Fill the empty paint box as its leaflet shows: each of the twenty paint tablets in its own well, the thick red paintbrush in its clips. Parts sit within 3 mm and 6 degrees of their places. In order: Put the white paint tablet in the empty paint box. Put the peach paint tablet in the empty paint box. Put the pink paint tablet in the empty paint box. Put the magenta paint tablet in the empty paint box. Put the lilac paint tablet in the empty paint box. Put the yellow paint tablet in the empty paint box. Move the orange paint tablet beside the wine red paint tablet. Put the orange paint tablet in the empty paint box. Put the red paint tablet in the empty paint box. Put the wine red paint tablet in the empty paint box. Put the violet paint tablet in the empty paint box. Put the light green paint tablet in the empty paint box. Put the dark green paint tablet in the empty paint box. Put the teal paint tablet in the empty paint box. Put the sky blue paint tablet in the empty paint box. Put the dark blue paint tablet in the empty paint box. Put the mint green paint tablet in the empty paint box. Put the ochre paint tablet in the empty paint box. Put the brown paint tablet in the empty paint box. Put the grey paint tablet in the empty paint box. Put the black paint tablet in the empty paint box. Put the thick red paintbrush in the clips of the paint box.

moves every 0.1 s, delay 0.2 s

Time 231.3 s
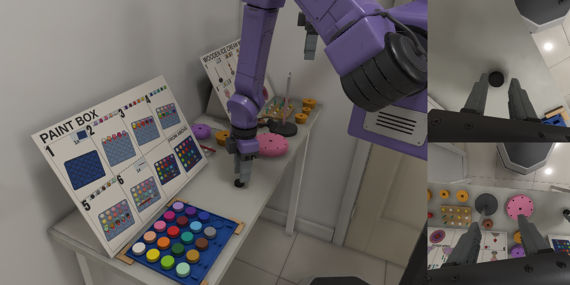C530 R574565495500600500477500403060e653499523 L521632431500600500528500404034e533495419

hold
L500501500
L500504501
L500506501
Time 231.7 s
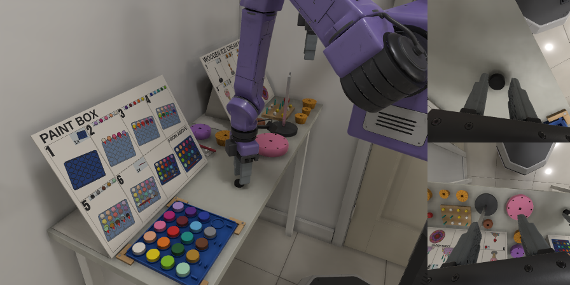C530 R574565495500600500477500403060e653499523 L521633431500600500528500404034e532496420

L500508500
L501507500
L500506500
L500504500
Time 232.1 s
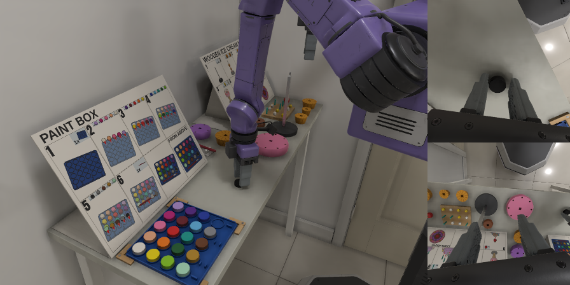C530 R574565495500600500477500403060e653500523 L521636431500600500528500404034e532498421

hold
L500501500
hold
L501500500500500500495
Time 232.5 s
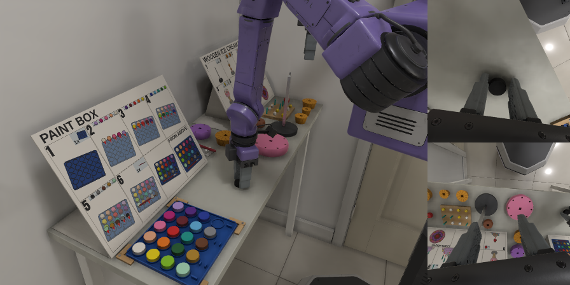C530 R574565495500600500477500403060e653500523 L521637432500600500528500404034e531499421

hold
L500500500500500500495
hold
L500500500500500500495
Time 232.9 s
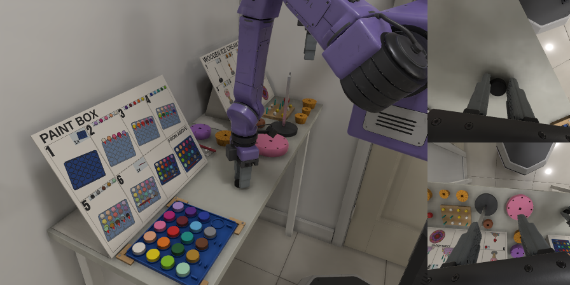C530 R574565495500600500477500403060e653500523 L521637432500600500528500404027e531499421

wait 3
L500493499
L499486497
L496478490
L492476481
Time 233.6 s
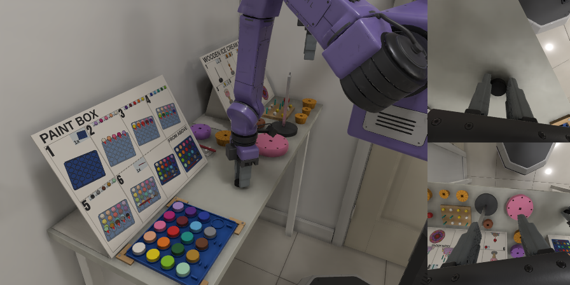C530 R574565495500600500477500403060e653500523 L521636431500600500528500404027e531499421

L488480468
L484487459
L481494452
L479498448
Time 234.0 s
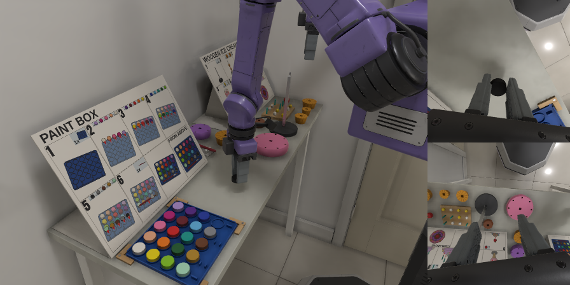C530 R575565495500600500477500403060e653500523 L518628424500600501528501404027e531492414

L479501447
L480503448
L482507453
L485511461
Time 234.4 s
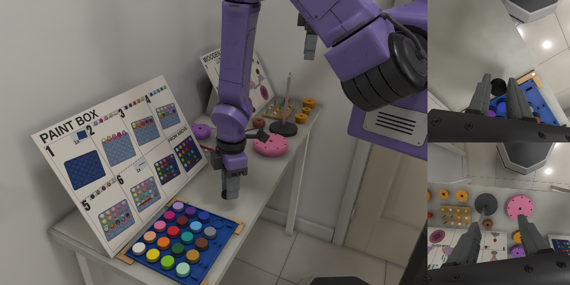C530 R574565495500600500477500403060e653500523 L511627405500600501528501404027e522489400

L490515474
L495517487
L499512496
hold
